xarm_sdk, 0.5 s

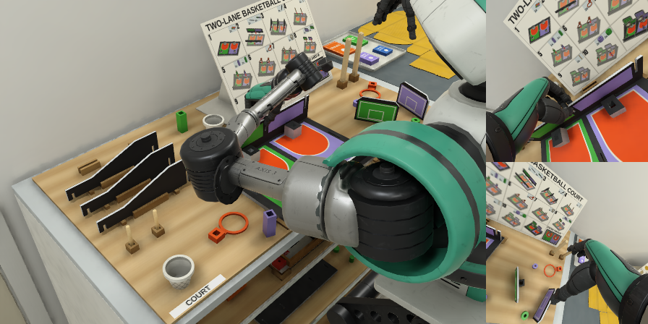R 428 -446 253, 0 0 -100, 99 -17 0, 96, tips 15 -12 123, 21 106 124, 4 106 125, -13 107 122, -28 104 102. L 531 -80 86, 9 1 -100, -100 3 -9, 0, tips 15 -41 124, 21 -54 125, 4 -54 125, -10 -40 66, -22 -40 59. Base. Camera -119 619 707, 57 -54 -62, -69 -72 0
right.set_servo_cartesian([428.1, -445.5, 252.6, -179.8, -0.2, 80.4])
right.set_gripper_position(850)
right.move_thumb(14.9, -11.9, 123.1)
right.move_index(21.1, 105.6, 124.2)
right.move_middle(3.9, 106.2, 125.3)
right.move_ring(-12.6, 106.7, 121.6)
right.move_little(-28.2, 104.4, 102.2)
left.set_servo_cartesian([531.3, -80.3, 86.0, -174.6, 0.6, -91.9])
left.set_gripper_position(0)
left.move_thumb(14.9, -40.9, 123.6)
left.move_index(21.2, -54.3, 125.5)
left.move_middle(4.5, -53.9, 125.5)
left.move_ring(-9.7, -40.5, 66.2)
left.move_little(-21.6, -39.5, 59.3)
base.move(0.0, 0.0, 0.0)

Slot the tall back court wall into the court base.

right.set_servo_cartesian([428.1, -445.4, 252.6, -179.8, -0.2, 80.4])
left.set_servo_cartesian([530.5, -80.4, 80.8, -174.6, 0.6, -91.9])
left.move_thumb(14.9, -41.4, 123.5)
left.move_index(21.2, -54.2, 125.4)
left.move_middle(4.5, -53.8, 125.4)
left.move_ring(-9.7, -40.5, 66.3)
left.move_little(-20.7, -39.5, 58.9)
base.move(0.2, 0.1, 0.0)
